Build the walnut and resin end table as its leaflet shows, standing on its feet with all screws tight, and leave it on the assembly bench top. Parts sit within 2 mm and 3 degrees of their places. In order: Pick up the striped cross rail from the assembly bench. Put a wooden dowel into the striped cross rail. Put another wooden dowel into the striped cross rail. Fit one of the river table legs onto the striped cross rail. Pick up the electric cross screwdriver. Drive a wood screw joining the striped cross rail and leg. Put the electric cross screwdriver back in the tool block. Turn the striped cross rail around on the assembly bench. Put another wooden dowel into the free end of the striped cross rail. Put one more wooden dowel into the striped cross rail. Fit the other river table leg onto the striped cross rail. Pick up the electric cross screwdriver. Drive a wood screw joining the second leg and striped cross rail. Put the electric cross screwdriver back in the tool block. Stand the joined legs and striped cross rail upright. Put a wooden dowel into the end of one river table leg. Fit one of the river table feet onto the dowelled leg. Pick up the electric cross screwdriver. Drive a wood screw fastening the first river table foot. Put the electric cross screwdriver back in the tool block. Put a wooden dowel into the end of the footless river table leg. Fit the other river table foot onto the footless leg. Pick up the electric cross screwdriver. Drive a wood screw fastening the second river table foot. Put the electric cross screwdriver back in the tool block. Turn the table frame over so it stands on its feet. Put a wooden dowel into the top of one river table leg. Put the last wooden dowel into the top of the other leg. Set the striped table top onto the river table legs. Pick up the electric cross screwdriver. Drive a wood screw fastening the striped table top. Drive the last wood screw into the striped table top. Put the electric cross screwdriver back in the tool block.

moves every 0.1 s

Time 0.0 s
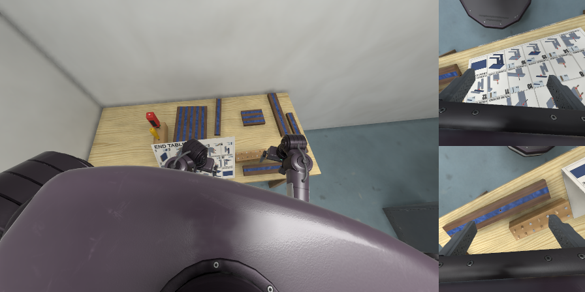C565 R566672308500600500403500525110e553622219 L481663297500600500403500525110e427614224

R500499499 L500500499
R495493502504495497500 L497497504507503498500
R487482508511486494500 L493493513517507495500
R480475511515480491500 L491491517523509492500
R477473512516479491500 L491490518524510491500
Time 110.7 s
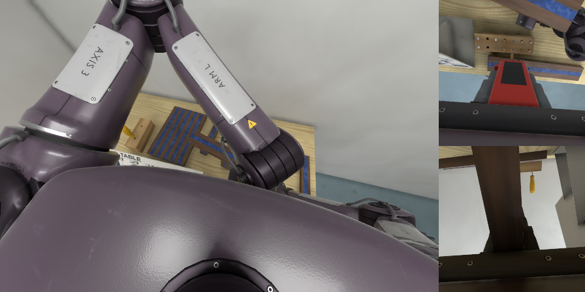C565 R513669309413499549451500413022e602603244 L519621271500600500597500477042e474526319

L497445523e462453495
L497447528e459464495
L496450532e459464489
L496453535e462469487
L496459541e466478489
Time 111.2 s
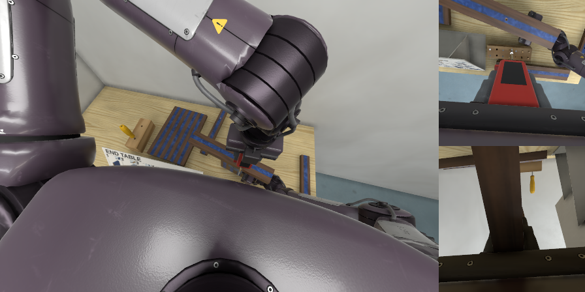C565 R513669309413499549451500413022e602603244 L518595288500600500597500477042e453505314

L496469544e473479486
L496489541e484487490
L496507533e495501500
L498516519e501508506
L499516506e504508506
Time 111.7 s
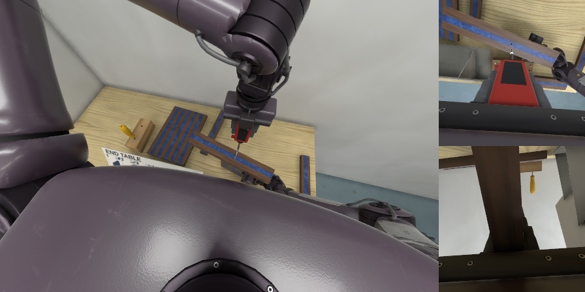C565 R513669309413499549451500413022e602603243 L517594305500600500597500477042e445501311

L499511499e504505504
L498506498e503503502
L498503498
hold
L499499499
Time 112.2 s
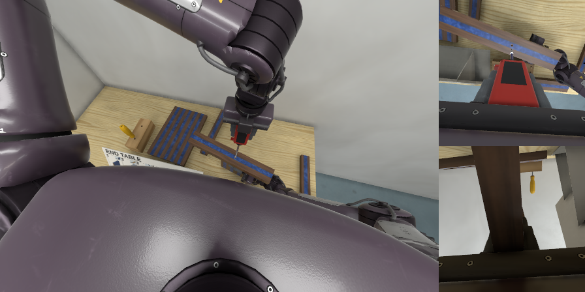C565 R513669309413499549451500413022e602603243 L517597305500600500597500477042e446503313

hold
hold
L500502503
L500505506
L500506504
L500505500
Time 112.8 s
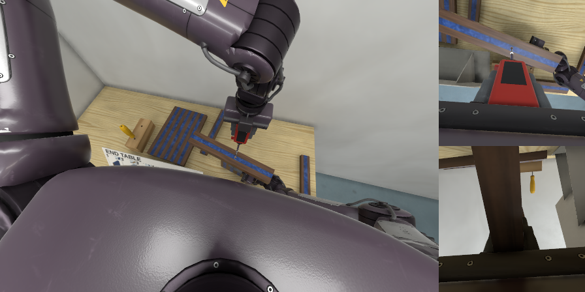C565 R513669309413499549451500413022e602603243 L517600307500600500597500477042e447504314

L499505498
L498505498
L498504499
L499504499
L499503499
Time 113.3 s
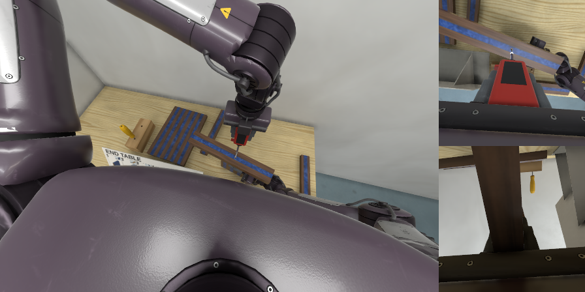C565 R513669309413499549451500413022e602603243 L518603307500600500597500477042e448506315

L499502499
L499501499
hold
hold
hold
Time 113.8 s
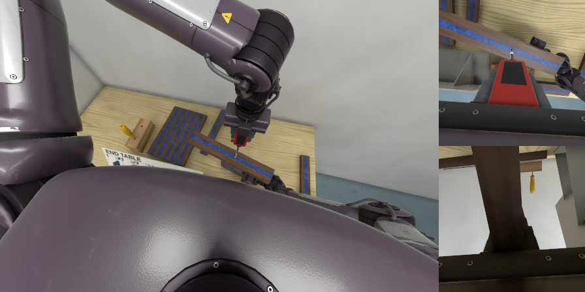C565 R513669309413499549451500413022e602603243 L518604307500600500597500477042e449506315

hold
L499501499
L498504499
L498505499
L499505499
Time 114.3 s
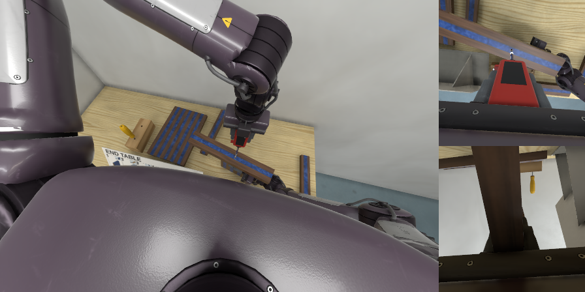C565 R513669309413499549451500413022e602603243 L517606307500600500597500477042e449507316

L499505499
L499505499
L499505499
L498505499
L498505499
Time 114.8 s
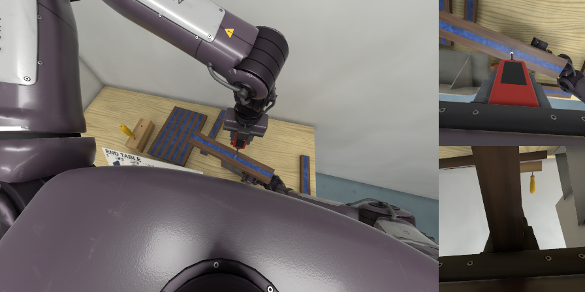C565 R513669309413499549451500413022e602603243 L518610307500600500597500477042e450509317

L499505499
L499505499
L499506499
L498508499
L498510499
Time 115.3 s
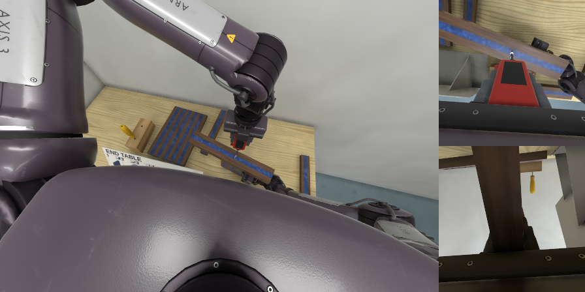C565 R513669310413499549451500413022e602603244 L518612307500600500597500478042e451510318

L498512499
L498513499
L497513499
L497514499
hold
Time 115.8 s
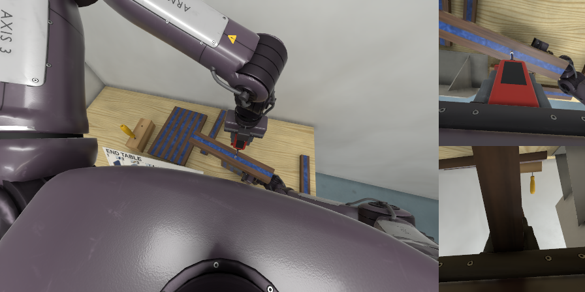C565 R513670310413500549451500413022e602603245 L518612308500600500598500478042e452511319

hold
hold
hold
L498513499
L498513499
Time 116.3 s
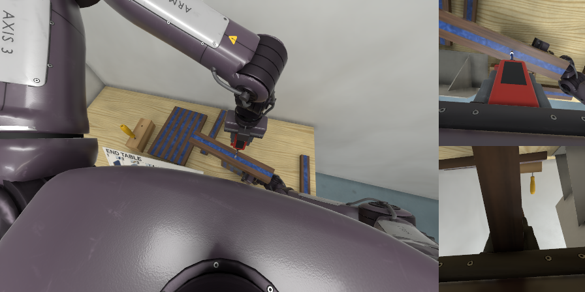C565 R513669310413500549451500413022e602603245 L518612308499600500598501478042e452511319

L498513499
L498513499
L498513499
L498513499
L498513499
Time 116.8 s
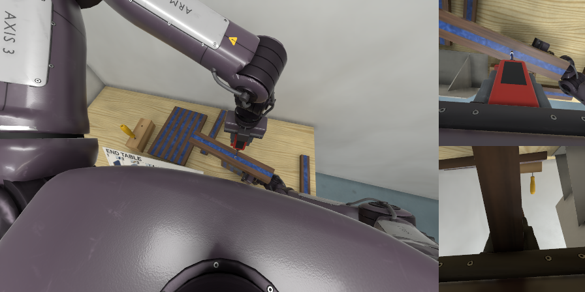C565 R513669310413500549451500413022e602603245 L518613308499600500598501478042e452511319

L498513499
hold
L498513500
L498513500
L498513499
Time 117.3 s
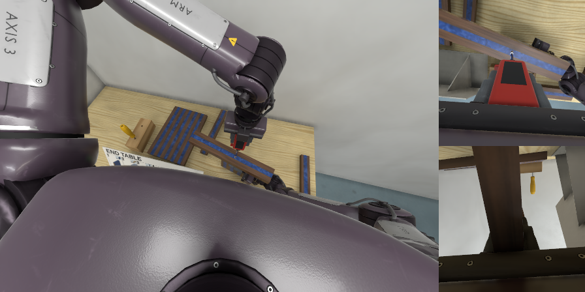C565 R513669310413500549451500413022e602603245 L518613308499600500598501478042e452512319

L498513499
L499513499
L499513499
L498513499
L498513499
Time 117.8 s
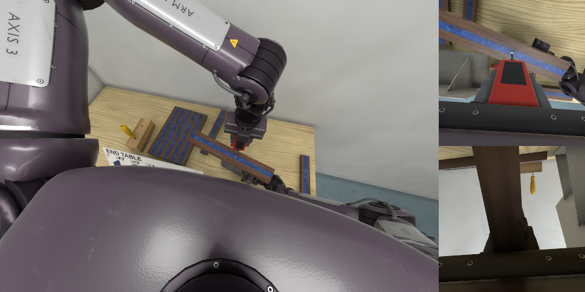C565 R513669310413500549451500413022e602603245 L518614308499600500598501479042e452512319

L498514499500501499500
hold
hold
hold
L498513499
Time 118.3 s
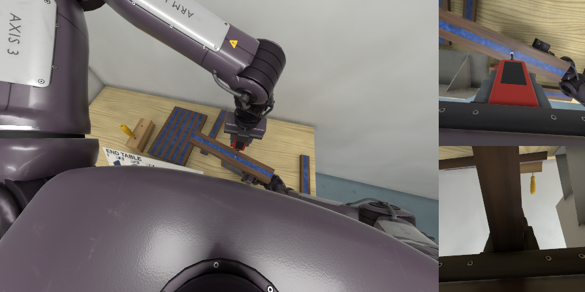C565 R513669310413500549451500413022e602603244 L518614308499600500598501479042e452512319

L498513499
L498513499
L498514499
hold
hold
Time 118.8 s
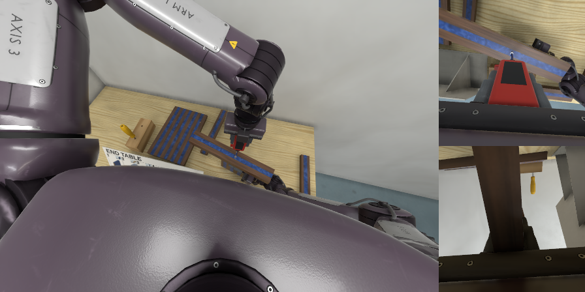C565 R513669310413500549451500413022e602603245 L518615308499600500598501479042e453512319

hold
hold
hold
hold
L499512499
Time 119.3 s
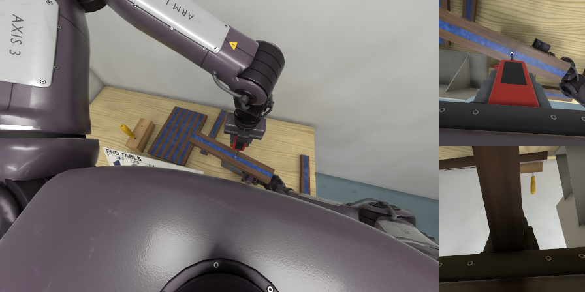C565 R513669310413500549451500413022e602603244 L518615308499600500598501479042e452513319

L499513499
L498513499
L498514499
hold
hold
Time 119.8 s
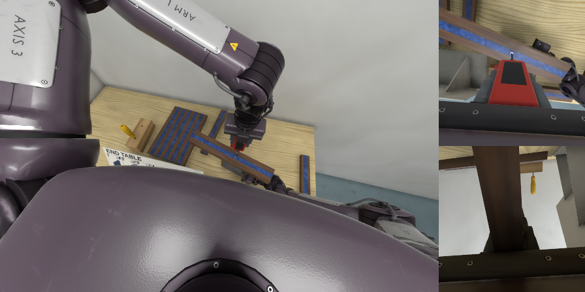C565 R513670310413500549451500413022e602603244 L518616308499600500598501479042e453513320

hold
L498514499
hold
hold
hold
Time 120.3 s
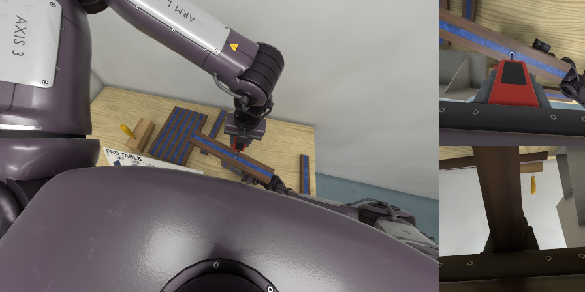C565 R513669310413500549451500413022e602603244 L518616308499600500598501480042e453513320

L498514499
hold
hold
hold
L498514499
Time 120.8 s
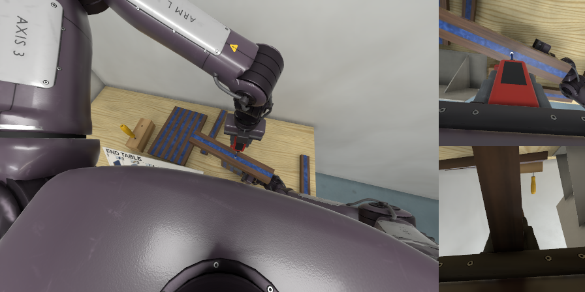C565 R513669310413500550450500413022e602603244 L518616308499600500598501480042e453513320

hold
hold
hold
L499514499
hold
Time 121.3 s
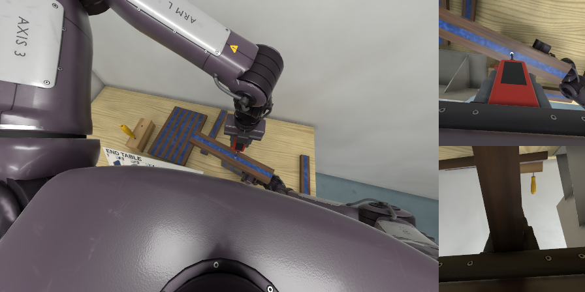C565 R513669310413500550450500413022e602603244 L518617308499600500598501480042e453514320

hold
hold
L498513499
L498513499
L498514499
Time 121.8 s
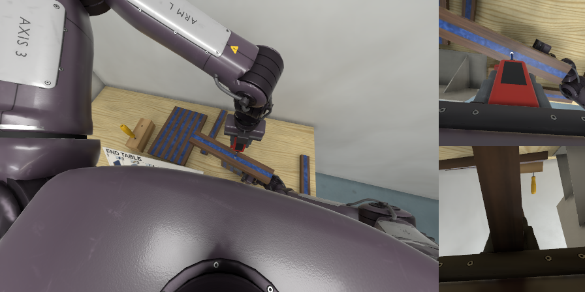C565 R513669310413500550450500413022e602603244 L518617308499600500598501480042e453514320

hold
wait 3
L498514499
hold
hold
L498495499
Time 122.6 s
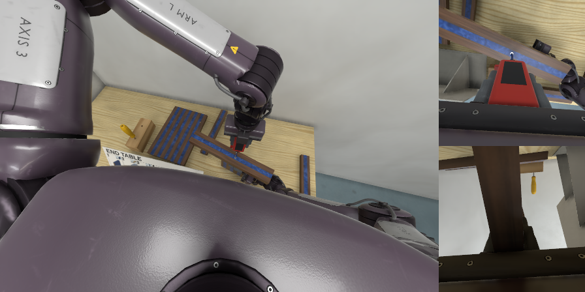C565 R513670310413500550450500413022e602603244 L518617308499600500598501481042e453514320

L496477501
L486462507
L472461513500500498500
L458476520500500496500e444493490
L449493526501500496500e441503489
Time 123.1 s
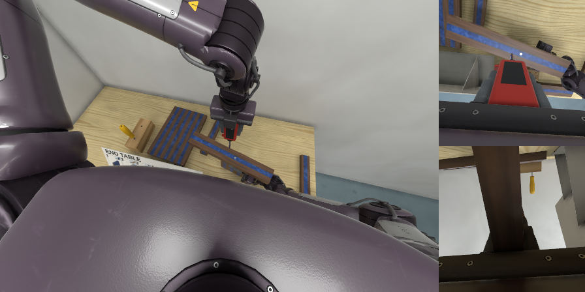C565 R513669309413500548452500413022e602602244 L507603313503600500597497478042e434507315

L447501529501500496500e441510487
L448502529500500496500e444514484
L448503528500500496500e448517480
L449505529501500497500e454519479
L449507529501500497500e461521479
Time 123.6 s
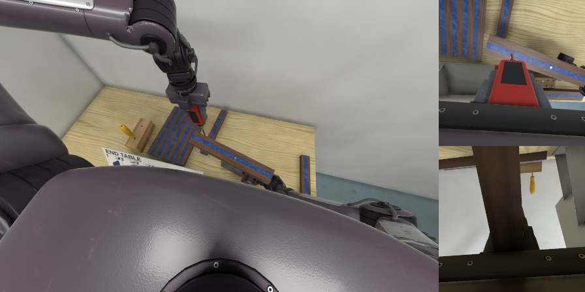C565 R513669309413500549451500413022e603602243 L478604330511599501597489477042e403516305

L450509529501500498500e467520481
L450512530501499499500e476519485
L450514529e481523489
L451517528
L452519528
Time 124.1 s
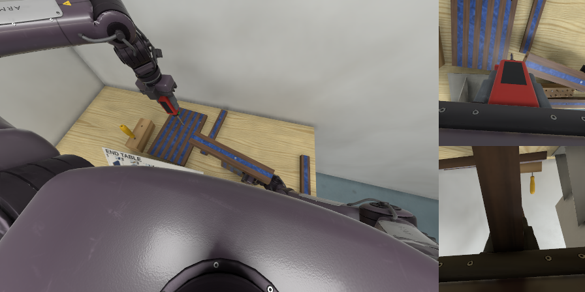C565 R514669309413500549451500413022e603602243 L451612346514599501597487478042e388528295

L451519527e493518497
L449518525500500501500e495515498
L447517522500500502500e497511499
L446514520501500503500e499509501
L445511516500500505500
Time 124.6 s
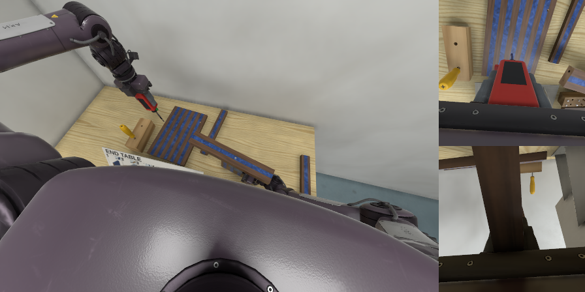C565 R514669309413500549451500413022e603602243 L422623359512599500597489478042e385536293

L444509514500500506500
L442507512500500506500
L443507510500500506500
L452514507500500505500
L465522506501500504500e506512511
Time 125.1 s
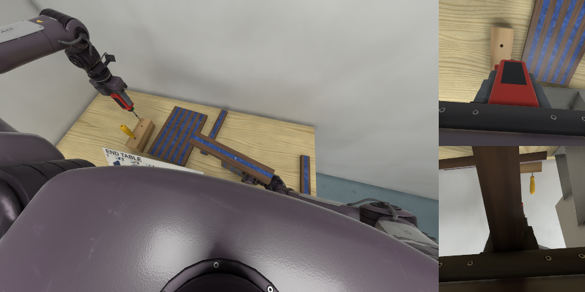C565 R514669309413500549451500413022e603602243 L392630365502600499597497478042e386538295

L483522503501500503500e504514508
L496518500e503511506
L502510500
L502505499
L502501500
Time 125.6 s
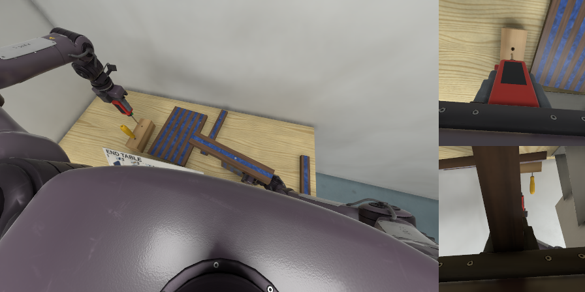C565 R514670309413499549451500413022e603603243 L387640366500600500597500478042e387544296

hold
L501499499
hold
hold
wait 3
L503497498
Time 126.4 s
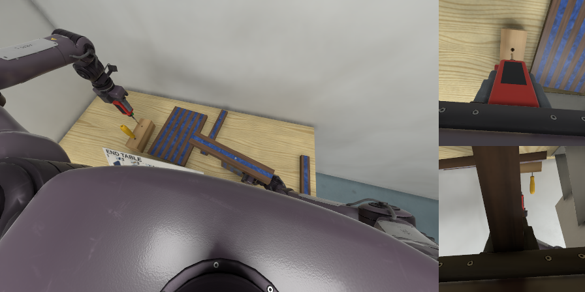C565 R514670309413499549451500413022e603603243 L387641366500600500597500478042e387544297

hold
hold
hold
L501500501
L502502504
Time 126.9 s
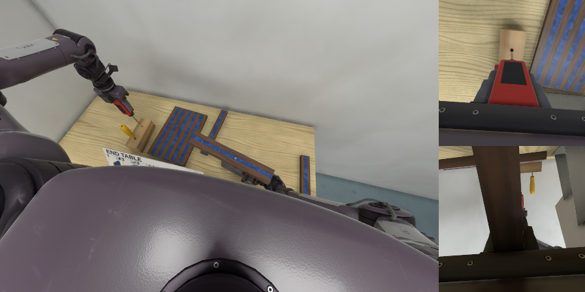C565 R514670309413500549451500413022e603603243 L388641367500600500597500478042e387544297

L503504503
L502505500
L500506498
L500506499
L501505499
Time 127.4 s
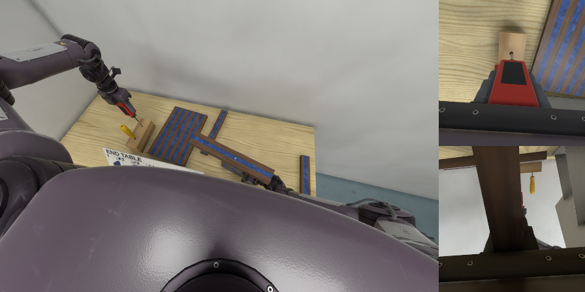C565 R514670309413500549451500413022e603603243 L388645368500600500598500478042e389545299

L501505498
L501504498
L501504498
hold
L501499499
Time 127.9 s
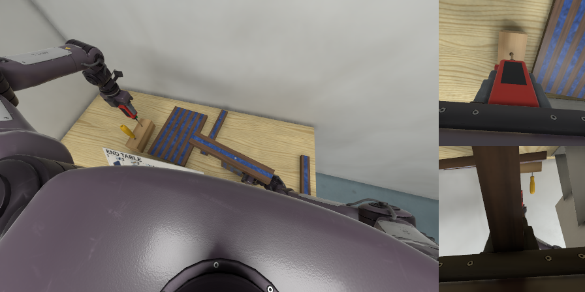C565 R514670309413500549451500413022e603603243 L388648367500600500597500478042e389546300

hold
hold
L501504499
L501511499
L501518499
L500527498
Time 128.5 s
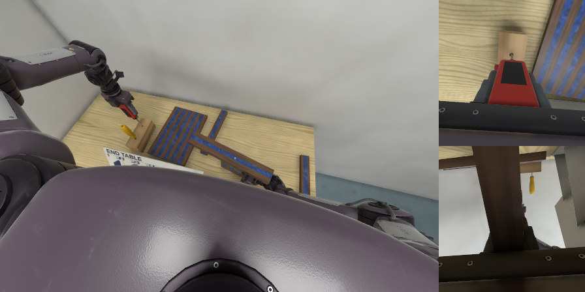C565 R513670310413500548452500413022e601603245 L388649369499600500598501478042e390547303

L499533498
L500518500
L501509499
L502505498
L501502499
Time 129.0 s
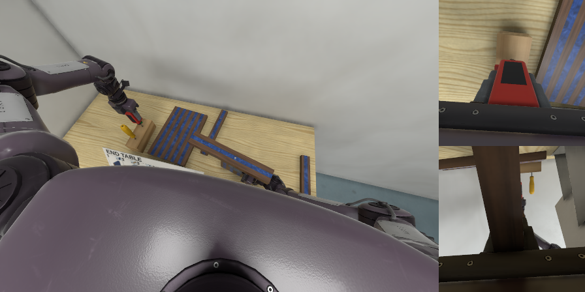C565 R513670309412499548452500412022e603603243 L388661367500600499597500478042e393551304

L501499499
hold
hold
L501498499501500500520
hold
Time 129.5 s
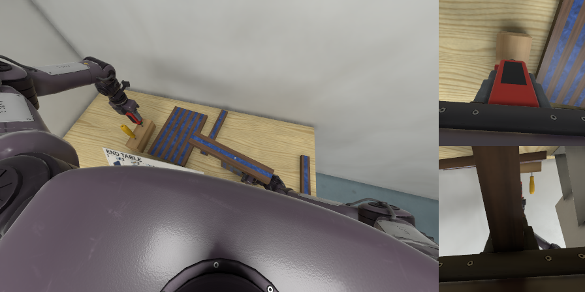C565 R513670309413499548452500413022e603603243 L388662367500600499597500478042e393552304

hold
hold
hold
hold
hold
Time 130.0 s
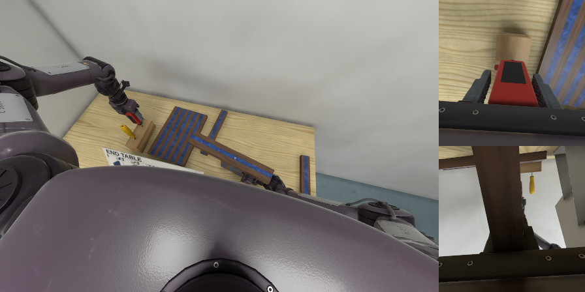C565 R513670309412499548452500412022e603603243 L388662368500600500597500478062e393552303

hold
hold
hold
hold
hold
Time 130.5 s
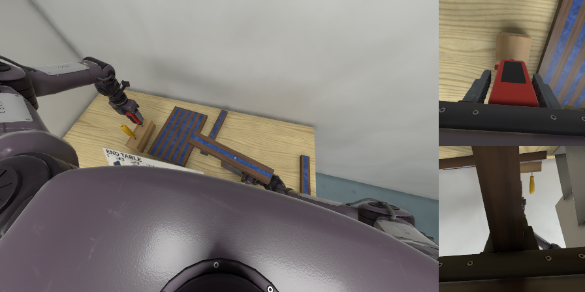C565 R513670309413499548452500413022e603603243 L388662368500600500597500478062e393552303

hold
hold
hold
hold
hold
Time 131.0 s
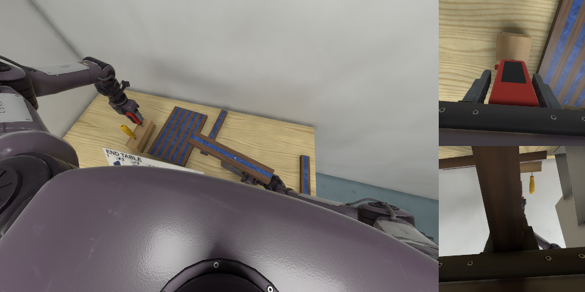C565 R513670309413499548452500413022e603603243 L388662368500600500597500478062e393552303

hold
hold
hold
hold
hold
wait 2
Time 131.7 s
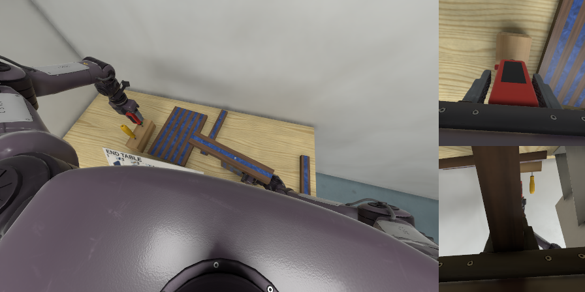C565 R513670309413499549451500413022e602603243 L388662368500600500597500478062e393552303

hold
hold
R500491499 L500481498
R500483499 L500461498
R501478500 L500447498
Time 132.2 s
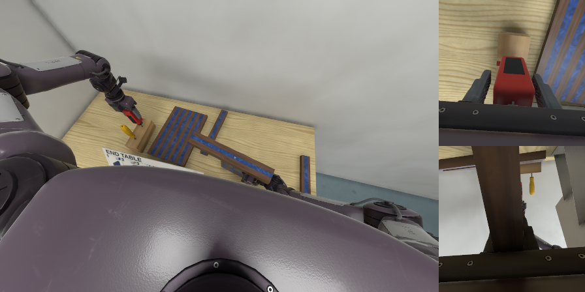C565 R513667309413502549451499413022e606600243 L388654367500600500597500478062e390548300

R501480499 L503443496499500499500
R501488499 L517449490498500495500
L532460483497500491500
L545476476496500487500
R500497499 L554489471496501484500
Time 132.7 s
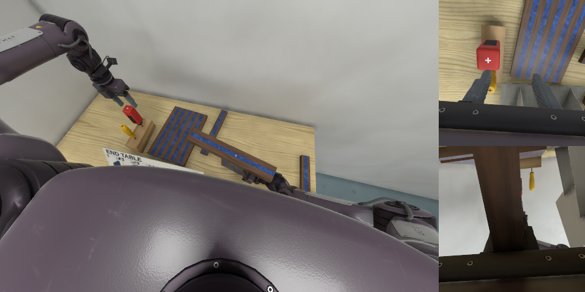C565 R514663309412501548452499412022e608598243 L400630361512599497597487478062e383543292

R500497499501500501500 L557494469495501483500
L558494469495501483500
L558493469495500482500
L559492469495500482500
L558492468495501482500
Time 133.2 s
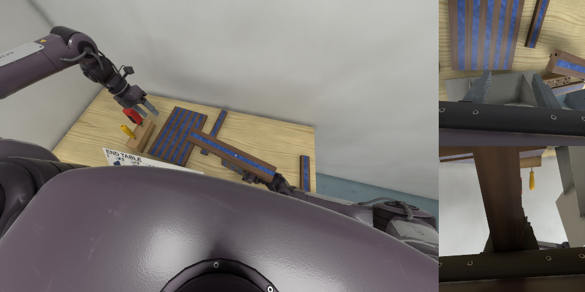C565 R513662309412500548452499412022e608598243 L431627345542590489587456479062e379546284

L557493468496501482500
L552493470496500483500
L547493473496500485500
L538494479497500488500
L528495484498500491500
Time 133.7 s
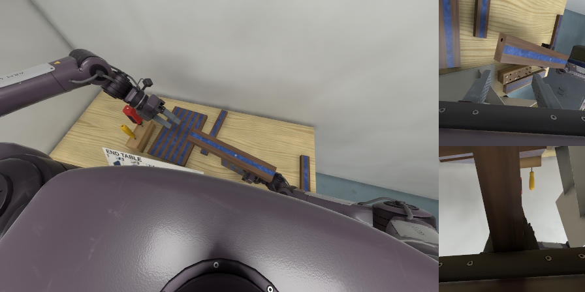C565 R513662309412500548452499412022e608598244 L457623332565574483572433482062e377548279

L515497491499500495500
hold
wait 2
L501499498
hold
R502498498
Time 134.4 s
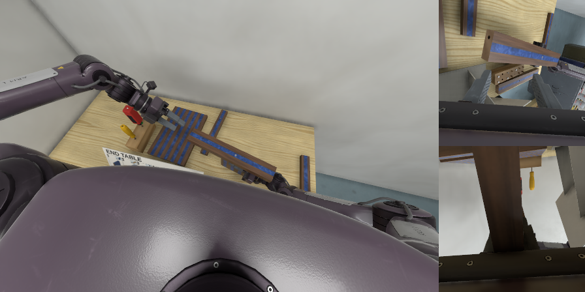C565 R513662309412500548452499412022e608598244 L461623329568571482569429483062e377548278

hold
R502498499
hold
hold
B500499500
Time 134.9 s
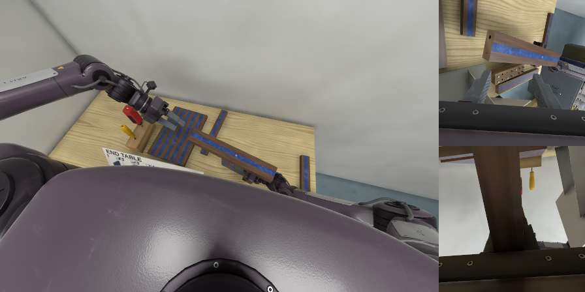C565 R514662309412500548452499412022e608598243 L461623329568571482569429483062e377548278

B496491500
B491478500
B486467500
B486466500
L504498496 B490475500
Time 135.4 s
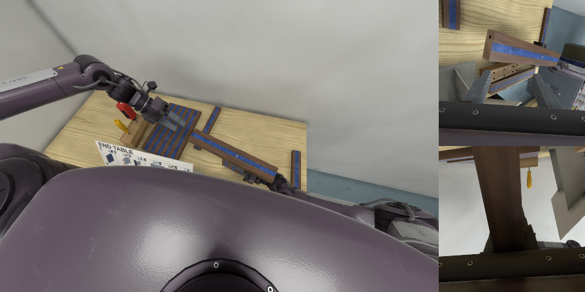C565 R514662309412500548452500412022e606598245 L461622329568571482569430482062e374548280

hold
L492504505499500499500
hold
hold
hold
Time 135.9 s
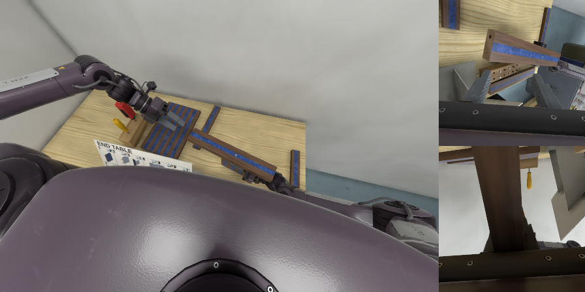C565 R515663309412501548452499412022e609598242 L461624329569570482568429483062e379548277

hold
hold
hold
hold
hold
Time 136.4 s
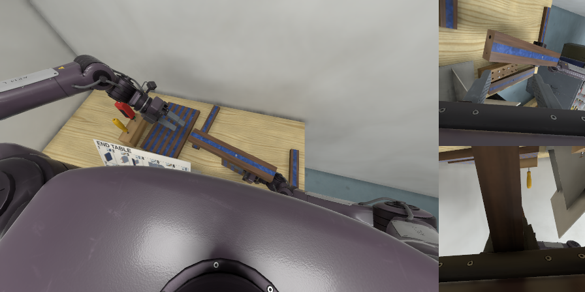C565 R514663309412500548452499412022e608598243 L461623329568571482569429483062e377548278

R499496499493499504500
R498493499485499508500
R497490501480499511500
R496490502478498513500
R496490503477498513500
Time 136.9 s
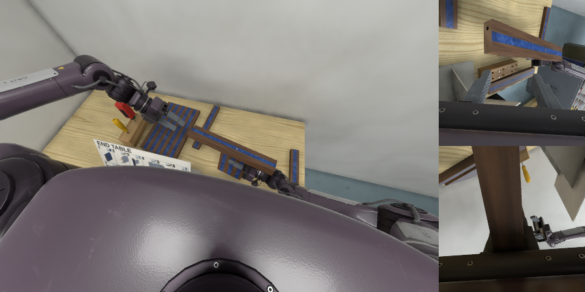C565 R512659311411502546457462418022e609597242 L461623329568571482569429483062e377548279

R496490502477498512500
R496489501477498512500
R496489500478498512500e501498502
R496490500478498513500
R496491501477498513500
